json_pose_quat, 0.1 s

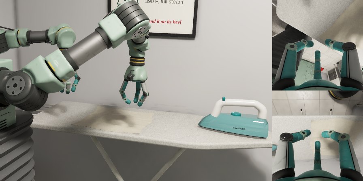R 459 -429 1010, -2 4 -100, 50 87 2, 33, tips 0 -31 144, 19 10 143, -19 10 143. L 478 -122 1025, -3 -4 -100, 90 -43 -1, 34, tips 0 32 145, 19 -11 143, -19 -11 143. Camera -699 -739 1341, 94 25 -23, 26 -96 3
{"right": {"position": [0.459, -0.429, 1.010], "rotation": [0.015, -0.258, -0.966, -0.015], "gripper": 0.033, "thumb": [0.000, -0.031, 0.144], "index": [0.019, 0.010, 0.143], "middle": [-0.019, 0.010, 0.143]}, "left": {"position": [0.478, -0.122, 1.025], "rotation": [0.009, 0.845, 0.534, -0.021], "gripper": 0.034, "thumb": [0.000, 0.032, 0.145], "index": [0.019, -0.011, 0.143], "middle": [-0.019, -0.011, 0.143]}}

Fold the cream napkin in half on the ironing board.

{"right": {"position": [0.465, -0.428, 0.994], "rotation": [0.017, -0.304, -0.952, -0.020], "gripper": 0.041, "thumb": [0.000, -0.035, 0.146], "index": [0.030, 0.017, 0.147], "middle": [-0.030, 0.017, 0.147]}, "left": {"position": [0.482, -0.144, 1.004], "rotation": [0.015, 0.784, 0.620, -0.022], "gripper": 0.042, "thumb": [0.000, 0.035, 0.147], "index": [0.030, -0.017, 0.147], "middle": [-0.030, -0.017, 0.147]}}
